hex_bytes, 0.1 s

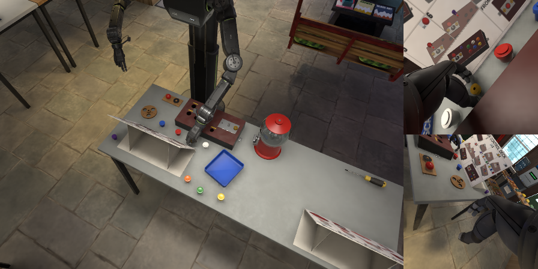R -489 1138 1237, 0 100 0, 21 0 -98, 50, tips 13 8 104, 20 71 106, 5 71 105, -8 34 56, -18 33 50. L -52 1267 772, -1 100 -1, 68 2 73, 41, tips 12 -12 104, 20 -66 105, 5 -67 105, -9 -34 55, -18 -32 50. Base. Camera 2090, 0 84 54, 100 0 0

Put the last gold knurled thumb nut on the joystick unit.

8008008008008008006028008008008008008008008008008008008008008008007FF80180D8008008009DB8007F180080081080080080D800800800800800800800800800800
